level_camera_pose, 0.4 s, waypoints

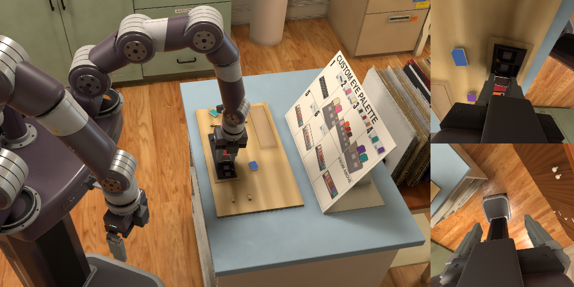R -181 907 578, 0 100 0, -36 0 -93, 94. L 37 1115 1002, -12 99 12, -98 -9 -18, 33. Base. Camera 1153, 0 73 69, 100 0 0
R455727394500600500464500407094 L509779501488599512402491482033 B500500500

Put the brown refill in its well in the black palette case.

R455727395500600500464500407094 L511779500489599512402491482000
